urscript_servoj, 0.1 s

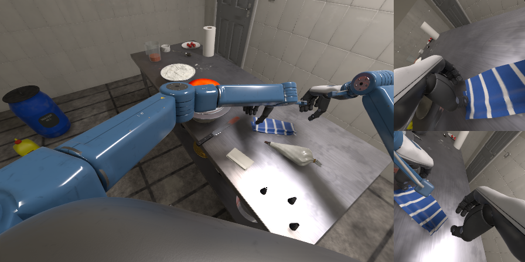R joints 46 44 -29 88 56 -75 1, 851 -395 118, 0 0 -100, 94 33 0, 44, tips 22 34 177, 30 99 178, 6 100 178, -17 100 172, -39 102 155. L joints 77 -5 -89 62 38 -89 85, 848 -157 41, -1 13 -99, -95 -31 -3, 53, tips 21 -29 176, 30 -104 178, 6 -103 178, -18 -104 173, -40 -107 155. Torso joints 381. Camera 137 14 653, 65 16 -75, 23 -97 0
servoj([0.8092, 0.7748, -0.5091, 1.5400, 0.9752, -1.3114, 0.0182]) # right
rq_move(173) # right
set_thumb([0.022, 0.034, 0.177]) # right
set_index([0.030, 0.099, 0.178]) # right
set_middle([0.006, 0.100, 0.178]) # right
set_ring([-0.017, 0.100, 0.172]) # right
set_little([-0.039, 0.102, 0.155]) # right
servoj([1.3369, -0.0831, -1.5578, 1.0816, 0.6649, -1.5510, 1.4843]) # left
rq_move(157) # left
set_thumb([0.021, -0.029, 0.176]) # left
set_index([0.030, -0.104, 0.178]) # left
set_middle([0.006, -0.103, 0.178]) # left
set_ring([-0.018, -0.104, 0.173]) # left
set_little([-0.040, -0.107, 0.155]) # left
set_torso([0.381])

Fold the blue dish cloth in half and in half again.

set_little([-0.039, 0.103, 0.155]) # right
servoj([1.3339, -0.0949, -1.5504, 1.0679, 0.6668, -1.5813, 1.5111]) # left
rq_move(177) # left
set_thumb([0.021, -0.036, 0.176]) # left
set_index([0.030, -0.097, 0.178]) # left
set_middle([0.006, -0.096, 0.178]) # left
set_ring([-0.018, -0.096, 0.173]) # left
set_little([-0.039, -0.100, 0.155]) # left
